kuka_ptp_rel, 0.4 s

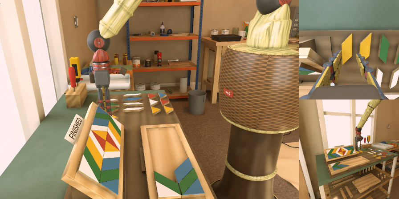R joints 7 49 28 61 0 41 5, 729 -79 69, -1 0 -100, -21 -98 0, 43. Torso joints 373. Base. Camera 837 759 445, -31 -88 -37, -94 34 -1

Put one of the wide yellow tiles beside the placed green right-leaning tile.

PTP_REL {A1 -0.24, A2 1.99, A3 -0.65, A4 -1.90, A5 -0.21, A6 0.15, A7 1.73}
